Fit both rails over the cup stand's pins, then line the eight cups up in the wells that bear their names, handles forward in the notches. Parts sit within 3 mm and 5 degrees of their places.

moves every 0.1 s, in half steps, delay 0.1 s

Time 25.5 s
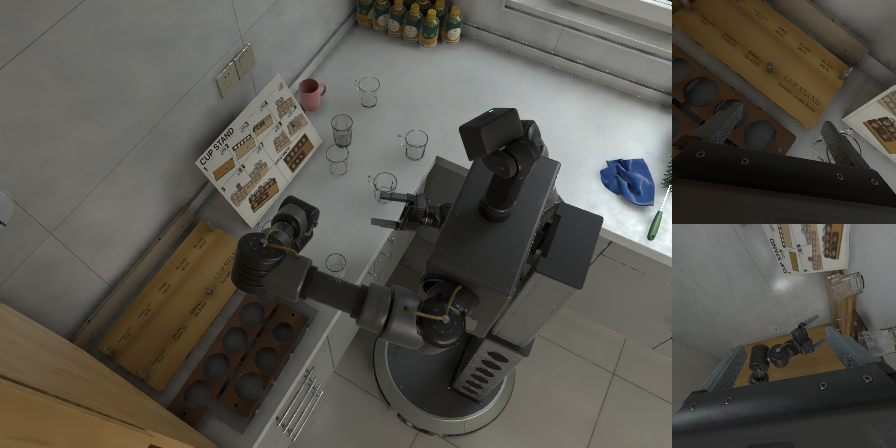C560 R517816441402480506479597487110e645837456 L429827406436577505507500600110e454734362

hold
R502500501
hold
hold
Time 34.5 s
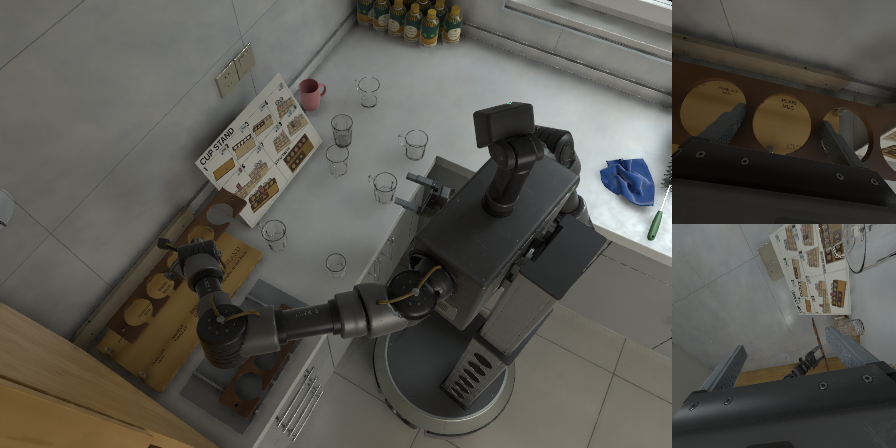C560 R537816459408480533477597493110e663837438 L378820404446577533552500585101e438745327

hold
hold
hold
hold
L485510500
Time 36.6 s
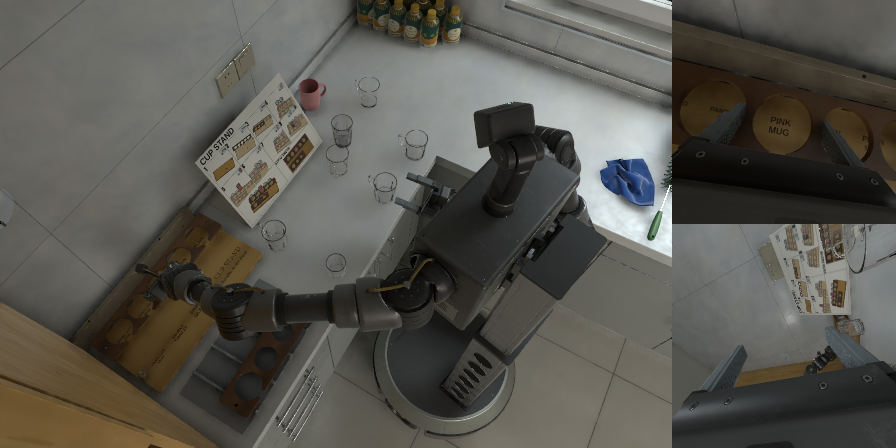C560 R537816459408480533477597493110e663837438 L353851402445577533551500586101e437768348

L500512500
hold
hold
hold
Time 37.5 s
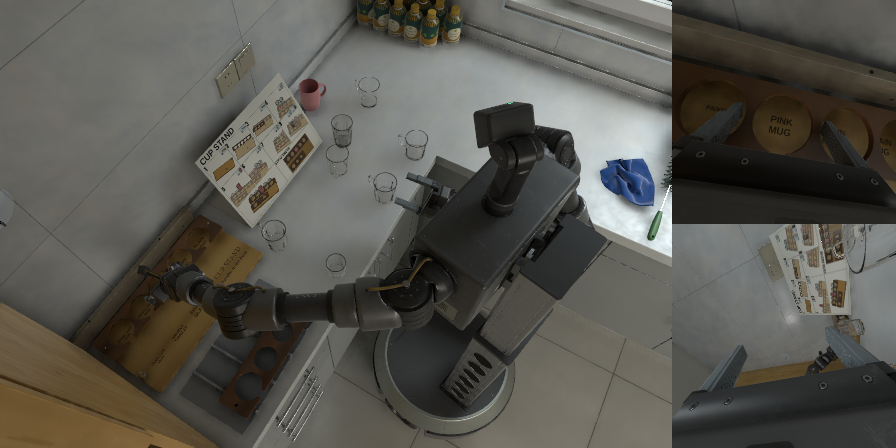C560 R537816459408480534477597493110e663837438 L353854402445577533551500586110e437770349

L507488496
L513476491e495472474
L521464487e495462461
L527456485500500500460e498456451
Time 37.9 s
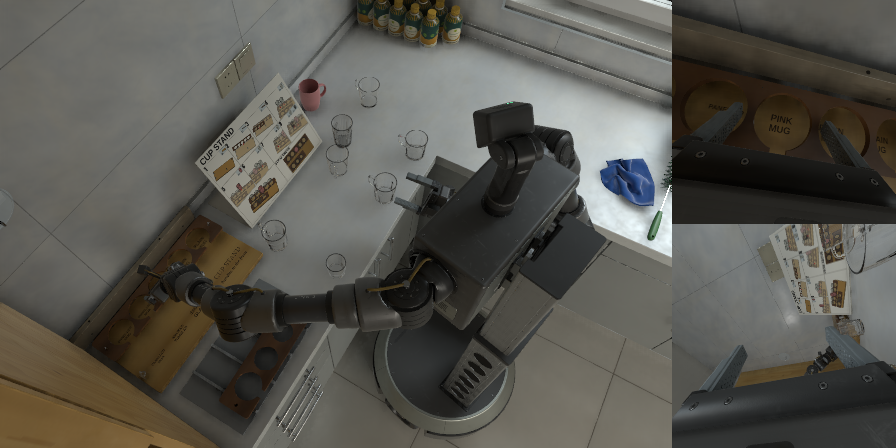C560 R536816459408480534477597493110e663837438 L354852402445577533551500586110e437767347

L546448487500502500460
L566444491500506500460
L589460504501512498463
L606482517501516498500
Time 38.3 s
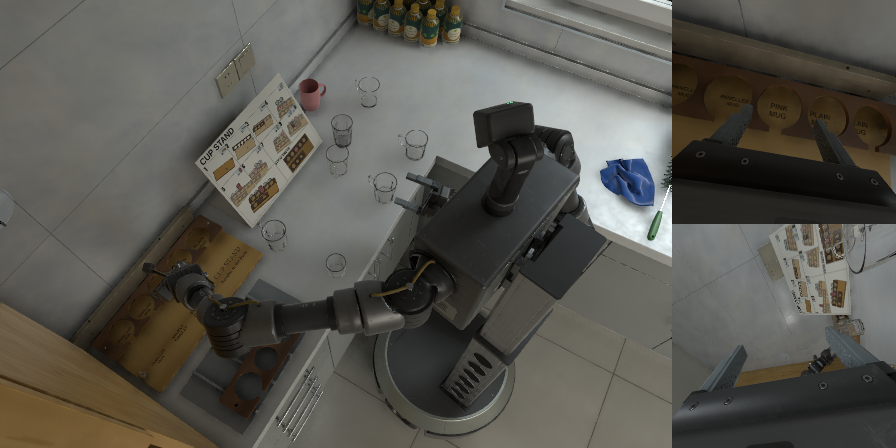C560 R536816459408480533477597493110e663837438 L365841399446577534553500585070e437756331

L613498526500518500500
L617502529500518500500
L614502530500520500500e505494476
L616502531501520498500e503494484
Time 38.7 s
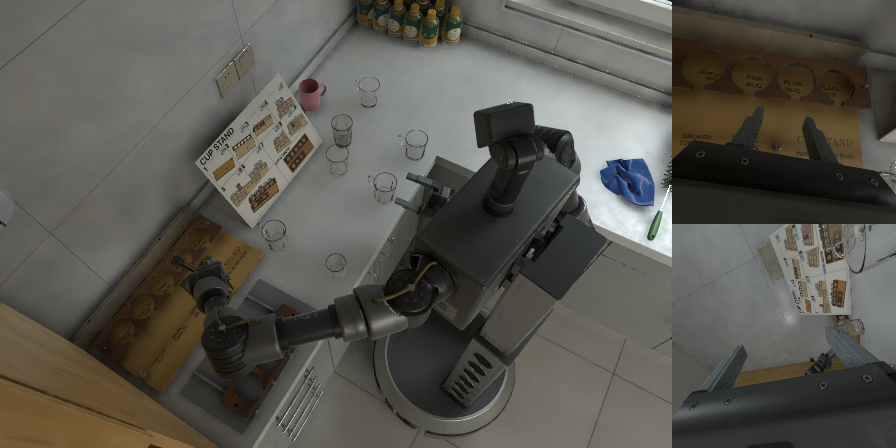C560 R537816459408480533477597493110e663837438 L385840403449577539562501579054e439755324

L618500532501520498500e500494492
L617500529501518498500
L615502528500518500500
L615502528500518500500
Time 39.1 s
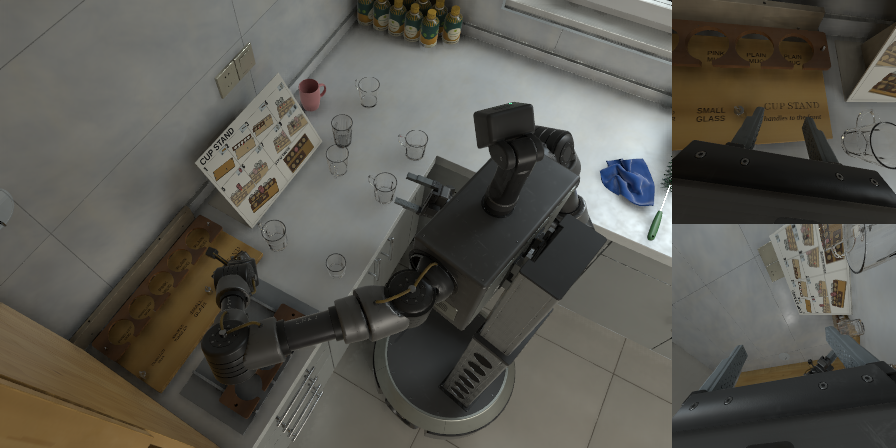C560 R537816459408480534477597493110e663837438 L412840410456577546573500569054e439755322

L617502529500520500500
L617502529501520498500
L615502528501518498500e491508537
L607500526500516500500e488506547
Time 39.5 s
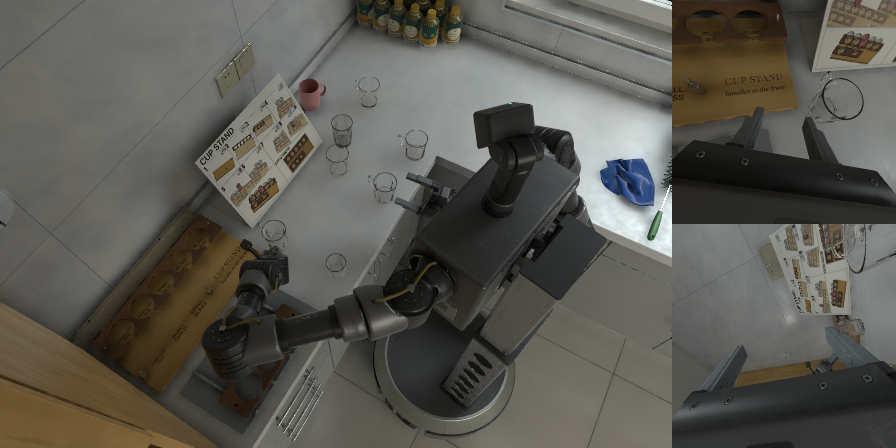C560 R537816459408480534477597493110e663837438 L432840415462577551580500560054e439756325

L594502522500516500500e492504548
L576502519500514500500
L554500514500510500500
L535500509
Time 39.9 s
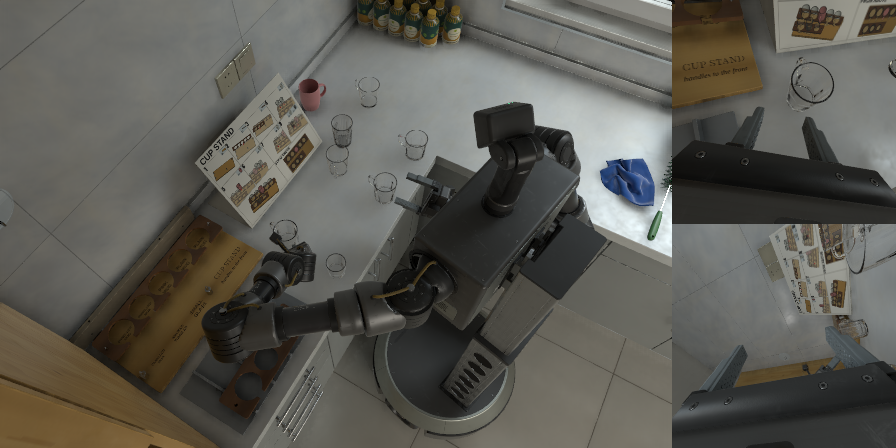C560 R537816459408480534477597493110e663837438 L453840420468576556587500550054e436758336

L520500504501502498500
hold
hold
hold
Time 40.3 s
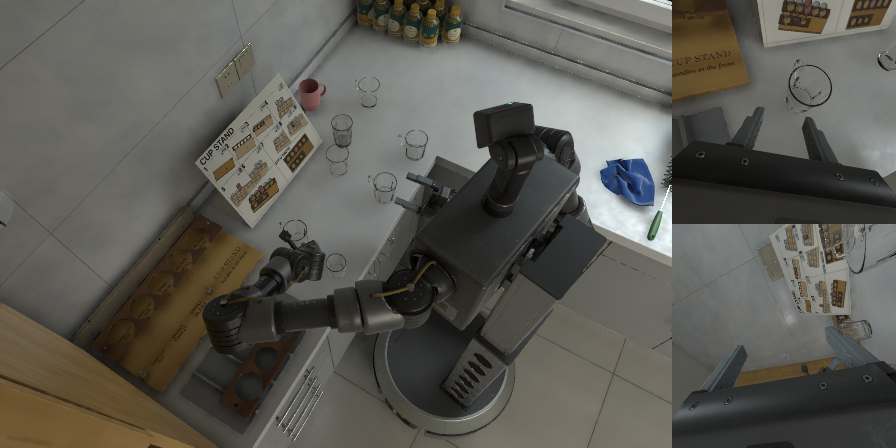C560 R537816459408480534477597493110e663837438 L456840421469577556587500549054e436758338

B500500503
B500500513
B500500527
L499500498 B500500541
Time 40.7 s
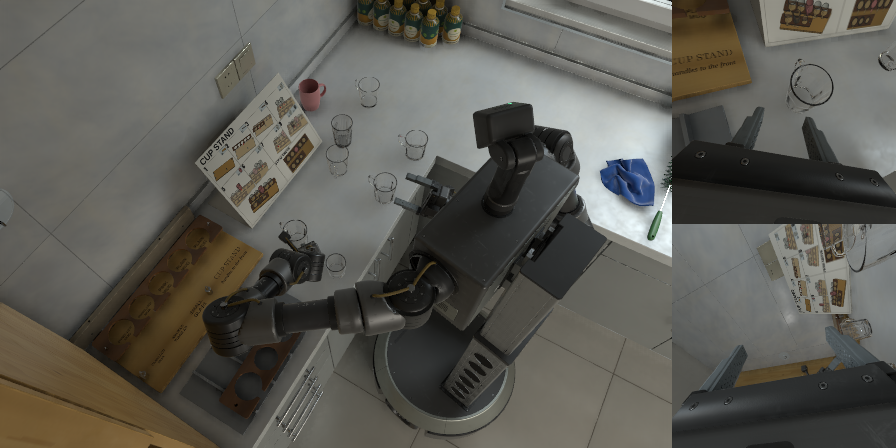C560 R536816458407480532477597493110e662837439 L456840419468577556587500550054e437758335

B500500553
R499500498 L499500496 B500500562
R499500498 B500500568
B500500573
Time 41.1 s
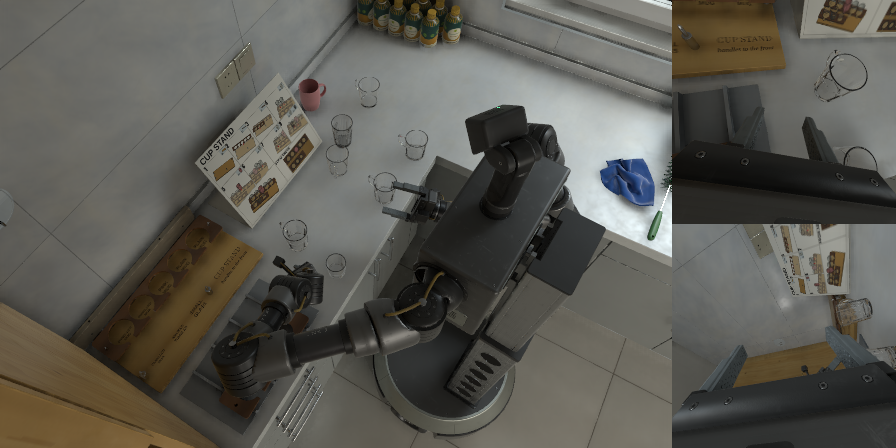C560 R523816448403480515478597489110e650837453 L451840395459577549576500565054e450758305

B500500573
B500500570
B500500565
B500500558
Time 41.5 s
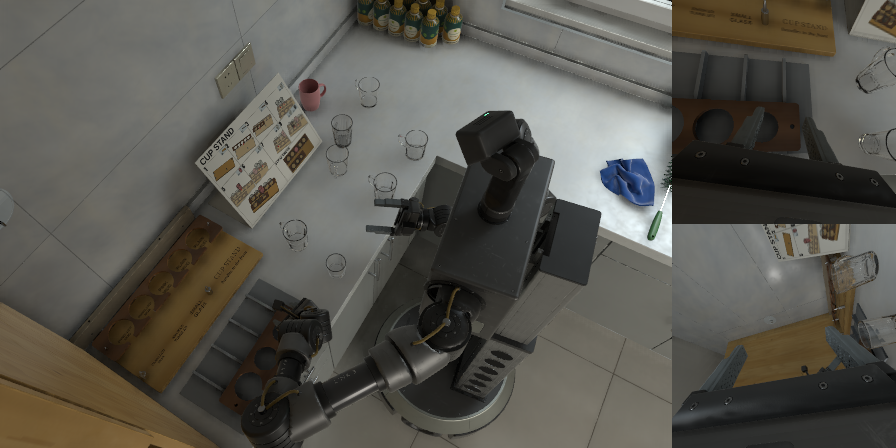C560 R511816432402480494481597484110e633837464 L452840365449577539561500580054e471758277

B500500546
B500500534
L499500502 B500500521
R501500502 L499500504
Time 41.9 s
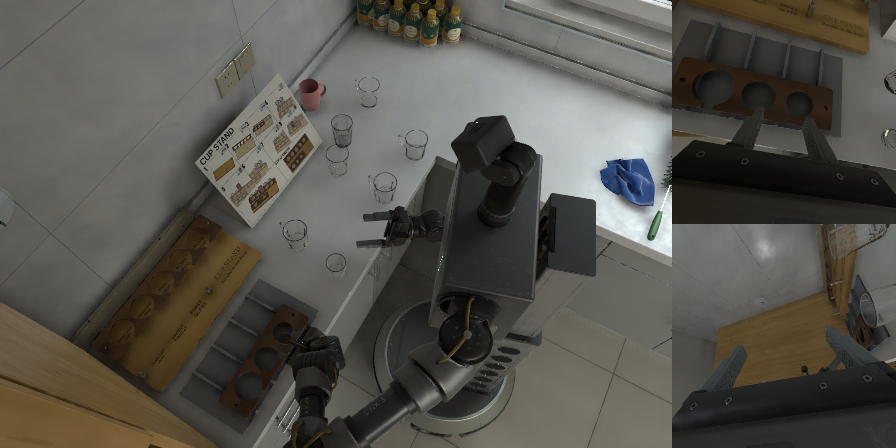C560 R505816422404480481483597482110e624837469 L456840347444577532550499587054e483758265

R501500504
hold
hold
hold
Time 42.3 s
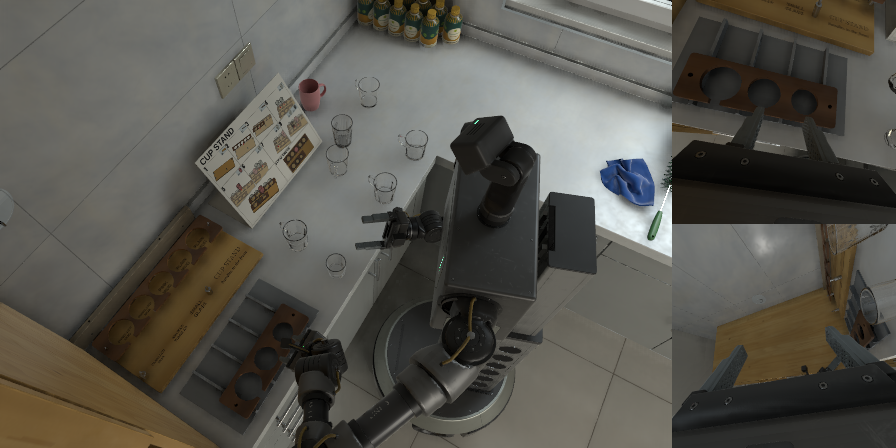C560 R505816422404480481484597482110e624837469 L456840347444577532549500587054e483758265

L492510506
L483524514
L473540521
L463550524
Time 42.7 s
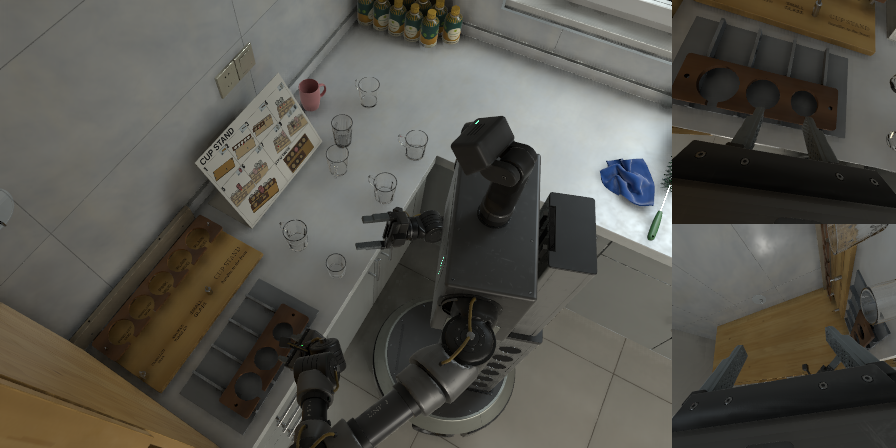C560 R505816422404480481484597482110e624837469 L455842348444577532549500587054e482760267

L458558527
L458558527
L464550523
L471540519e487522528
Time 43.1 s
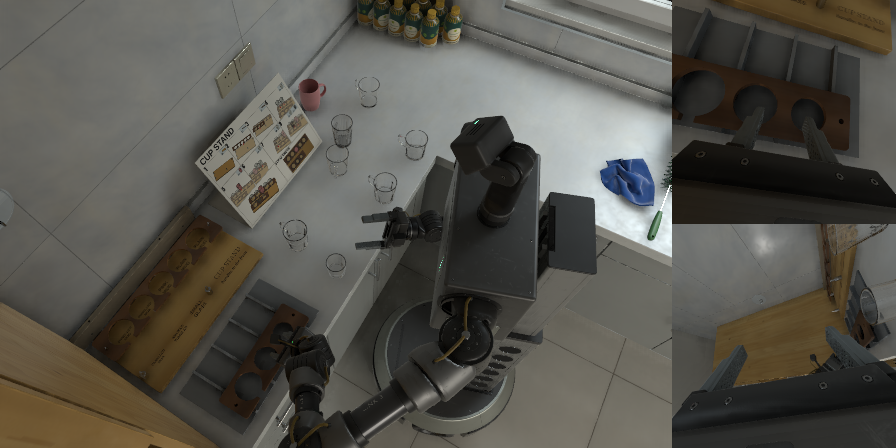C560 R505816422404480481484597482110e624837469 L446854354444577532549500587054e479768273

L479530513
L487518509
L493508504
L498502501
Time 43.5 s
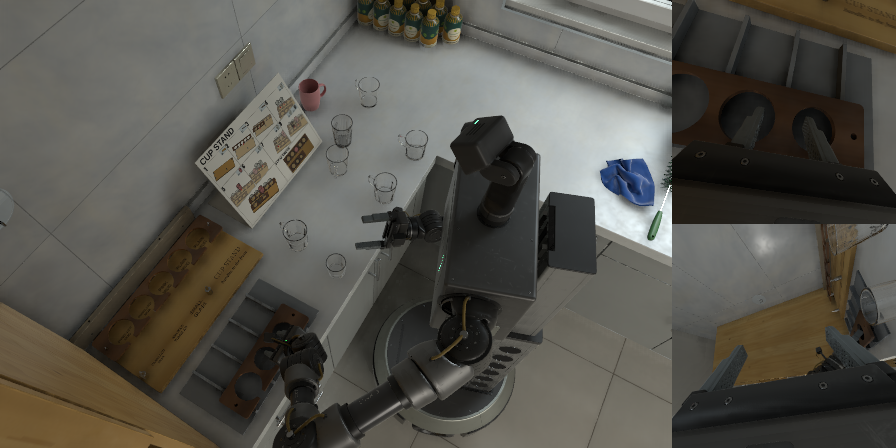C560 R505816422404480481484597482110e624837469 L442860357444577532549500587054e477772277

hold
L501500498500500500460
L500500500500500500460
L500500500500500500460
L500500500500500500460
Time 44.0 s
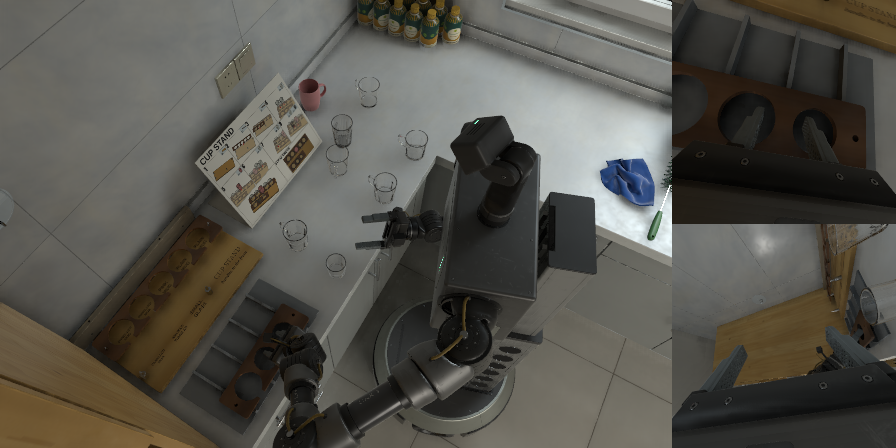C560 R505816422404480481484597482110e624837469 L441860357444577532549500587043e477772278

L500500500500500500464
hold
hold
hold
L500486500
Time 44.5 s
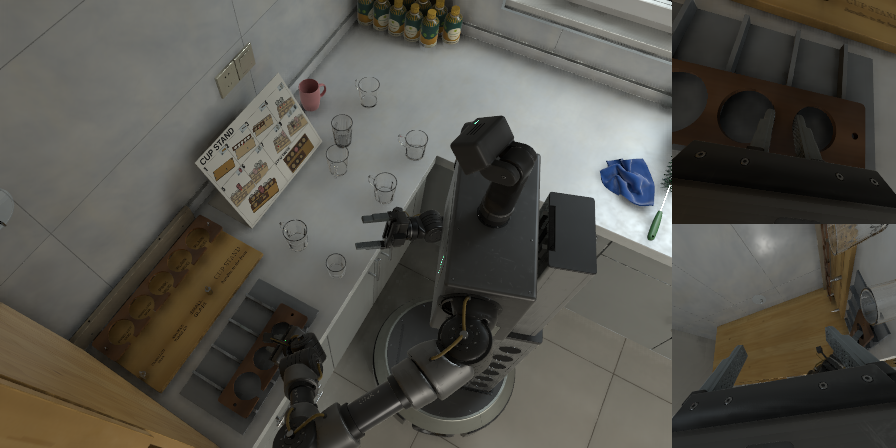C560 R505816422404480481484597482110e624837469 L441860357445577532549499587027e477772278

L499468502
L490446505
L475434513
L448440528498502501500
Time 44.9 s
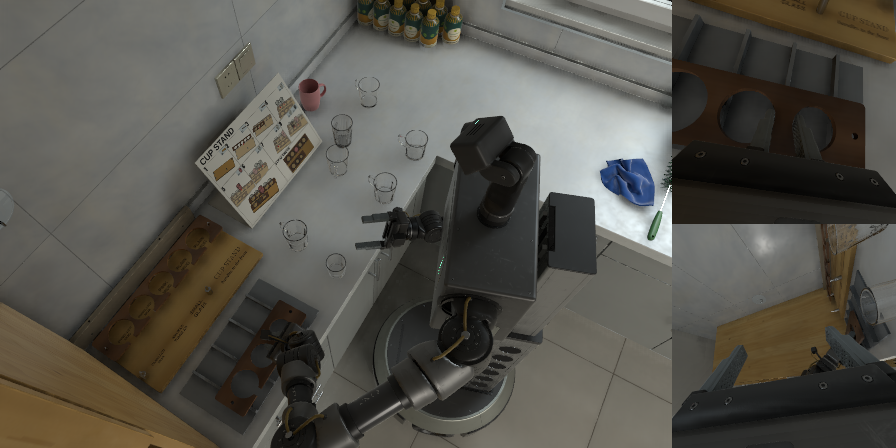C560 R505816422404480481484597482110e624837469 L440853357444577532549499587027e476768277

L421452541e467456546
L406462547e466464557
L401462550500500500500e471470562
L404464548e475478563
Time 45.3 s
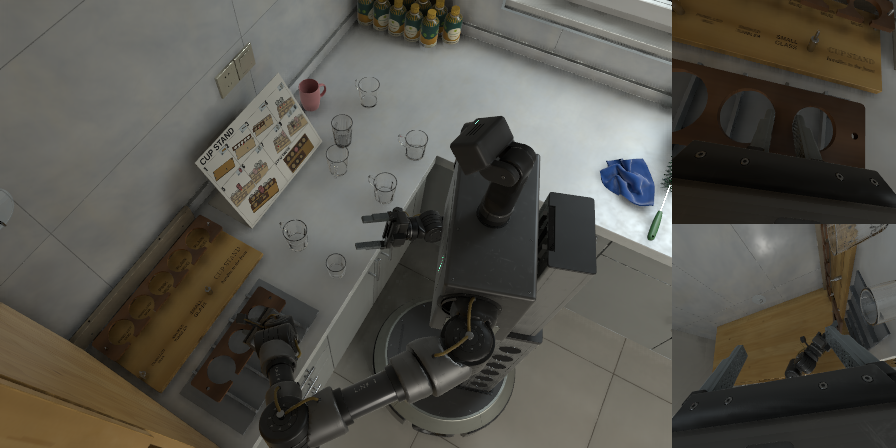C560 R505816422404480481484597482110e624837469 L424844365445577532550500586027e471760285

L406464549e475480563
L406466547
L404464548499502502500
L408468547
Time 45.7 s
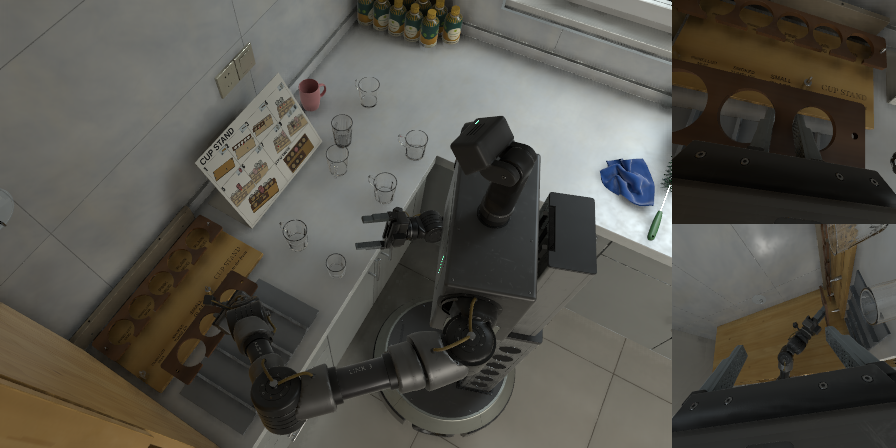C560 R505816422404480481484597482110e625837469 L405837375445577533551500586027e466756299

L413468545
L426474538
L438476531
L456484522
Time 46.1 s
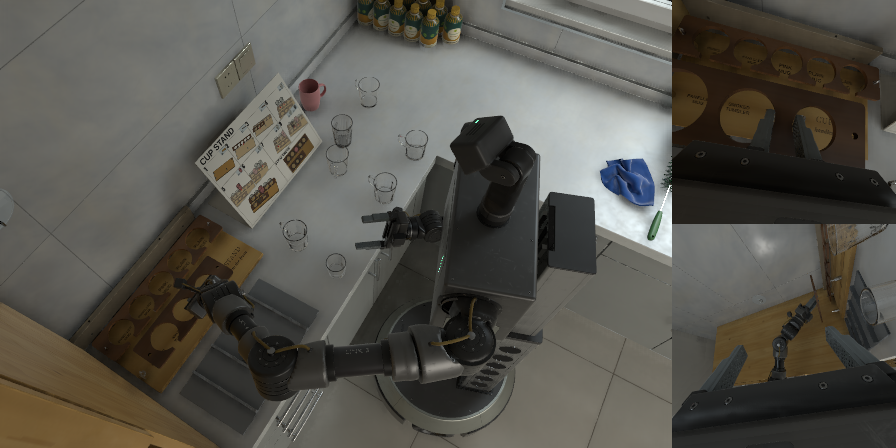C560 R505816422404480481484597482110e624837469 L386830385445577533551500586027e463755317

L471488514
L486494506
L495498503
hold
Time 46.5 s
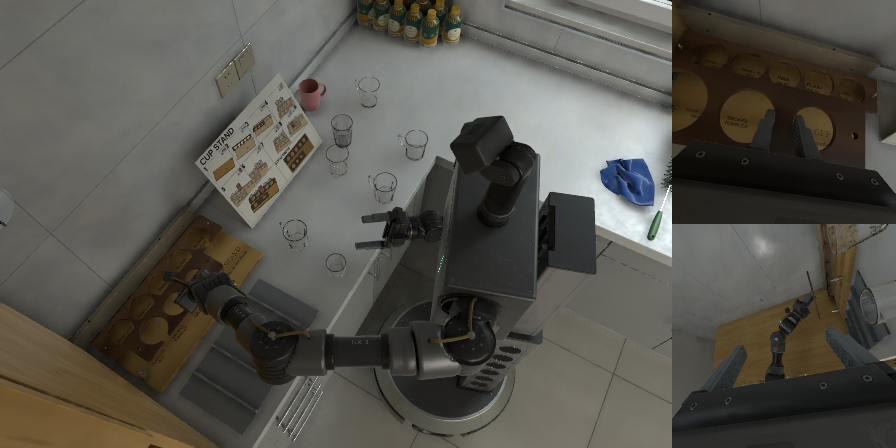C560 R505816422404480481484597482110e624837469 L382829387445577533551500586027e462755322

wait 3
L501498498
L499498498
L499498498
hold
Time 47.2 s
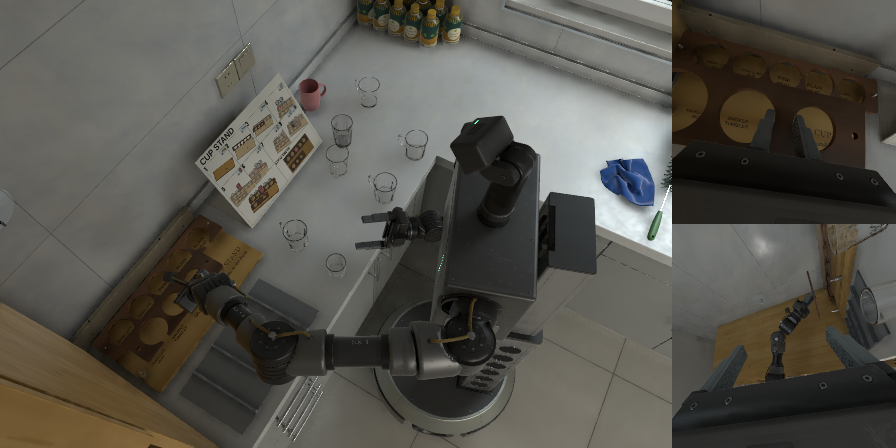C560 R505816422404480481484597482110e624837469 L382829386445577533551500586027e462755322

hold
L493508488
L485520474501502498500
L475538459
L470550453499500496500
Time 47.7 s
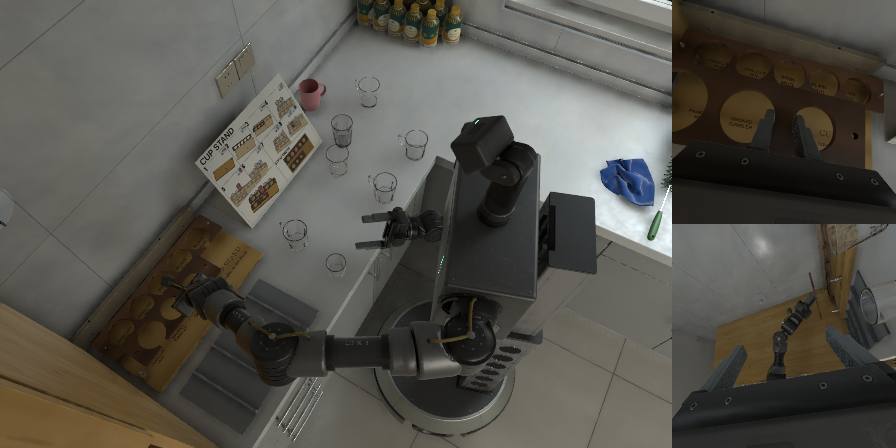C560 R505816422404480481484597482110e624837469 L380832383446577534552499585027e462757321

L478560462
L487562479500500500500
L496554493
L499540498
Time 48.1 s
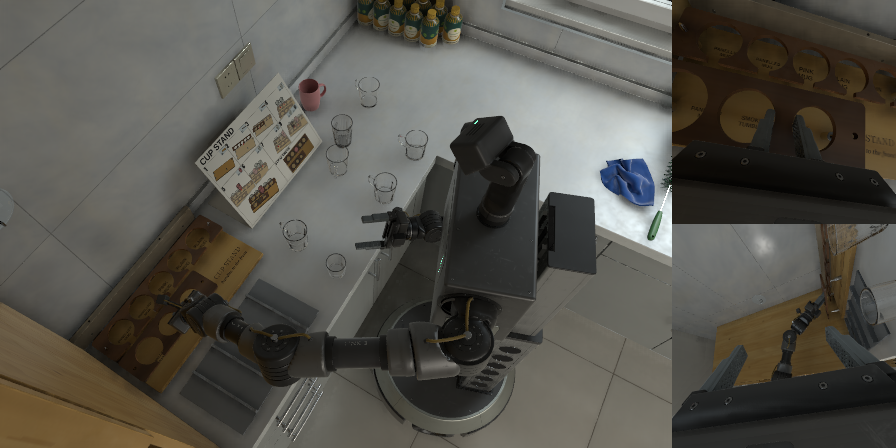C560 R505816422404480481484597482110e624837469 L376845376447578534552499585027e463767324

L500526500
L502520501
L500516500
L502516499
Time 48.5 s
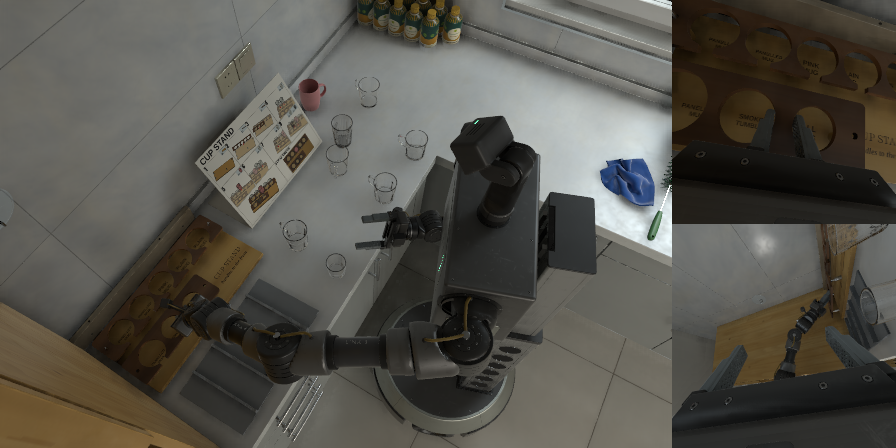C560 R505816422404480481484597482110e624837469 L376849376446578533552500585027e464771326

L501520498
L500520500
L498514501
L499510502
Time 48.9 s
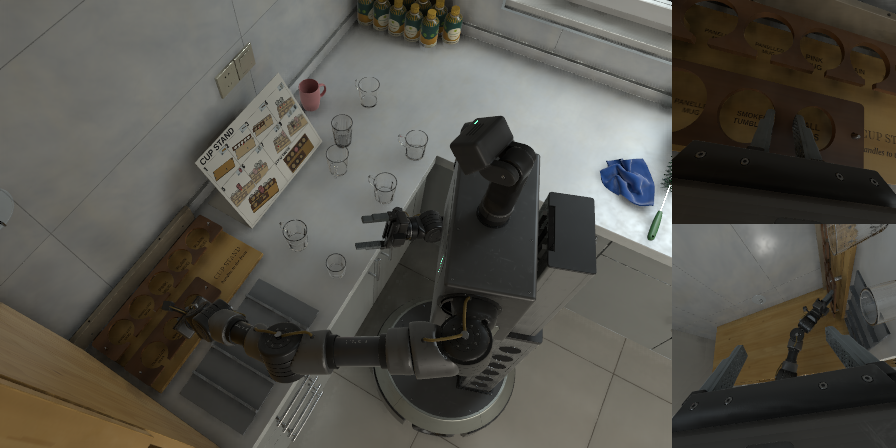C560 R505816422404480481484597482110e624837469 L376853376447578533552499586027e464773326

hold
L498504499
hold
hold
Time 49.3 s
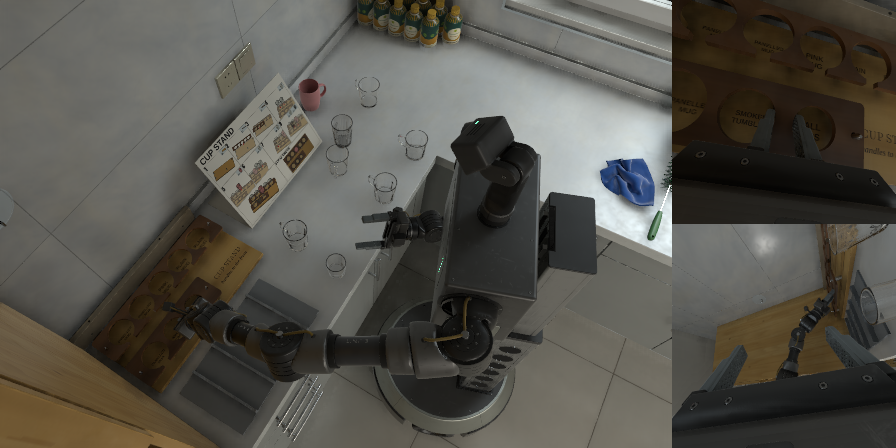C560 R505816422404480481483597482110e624837469 L376854376447578534552498585027e465774327

L498502499498500501520
hold
hold
hold
hold
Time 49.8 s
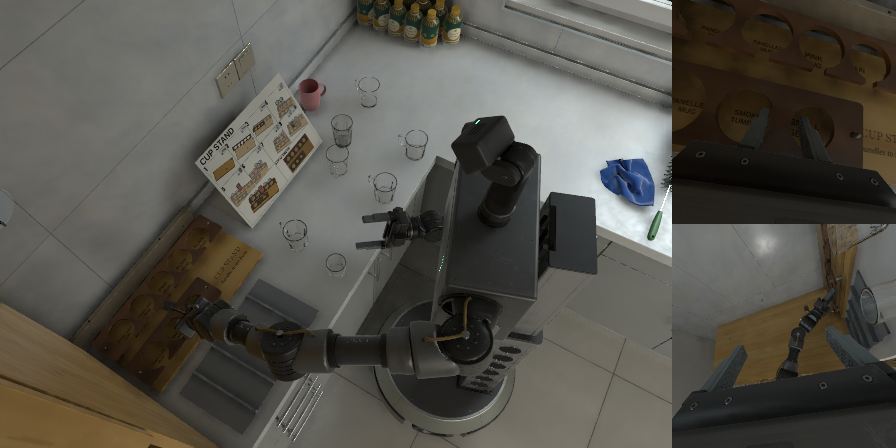C560 R505816422404480481483597482110e625837469 L376854376447578533552499586046e465774327

hold
L502496499
L507486496
L513476491
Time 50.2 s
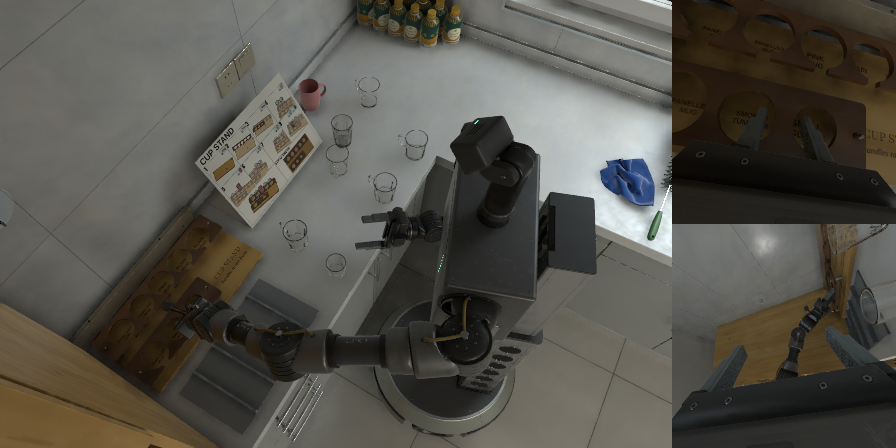C560 R505816422404480481484597482110e624837469 L376854376447578533552499585047e465774327

L519464487
L527454485501502498540
L543442490500508500540e498442430
L560440502501518502540e502440425
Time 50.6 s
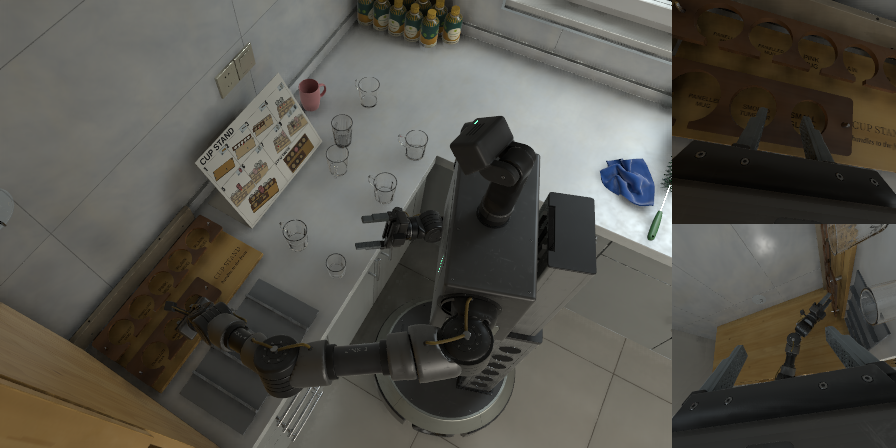C560 R505816422404480481484597482110e624837469 L381846374447578534553499585051e464767318

L569456519503528503540
L570478538503536503531
L571490549503540503500
L570492551503542503500
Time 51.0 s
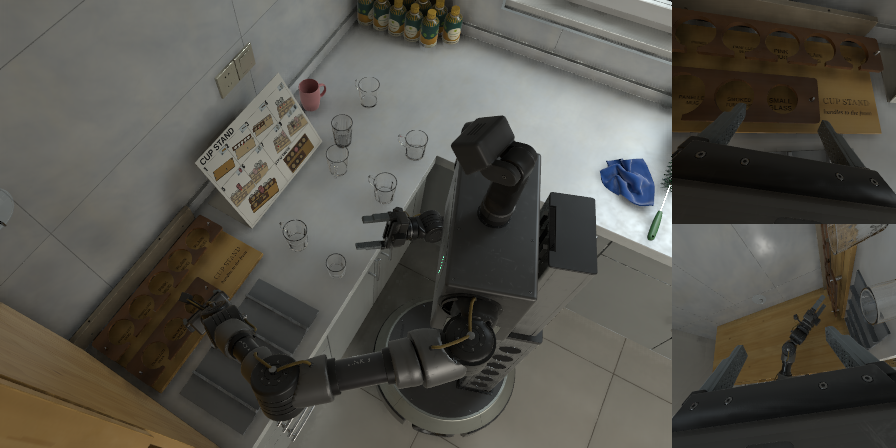C560 R505816422404480481483597482110e624837469 L394838378453576545568500573103e464759305

L571494549505542504500
L573492547505542504500
L573492547505542504500
L572492547506542502500
